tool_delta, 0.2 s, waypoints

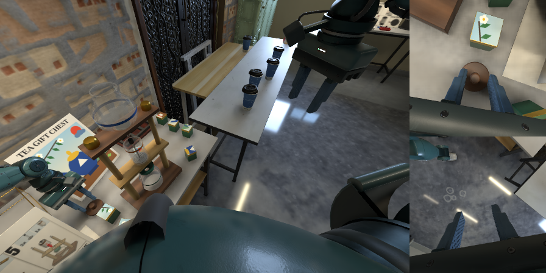R 221 208 297, 0 100 0, -37 0 93, 46. L -429 591 205, 35 93 -13, -36 0 -93, 35. Base. Head -15 48. Camera 654, 0 74 67, 100 0 0

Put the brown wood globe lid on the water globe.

R500500500 L494498511500500500500 B500500500 E499500
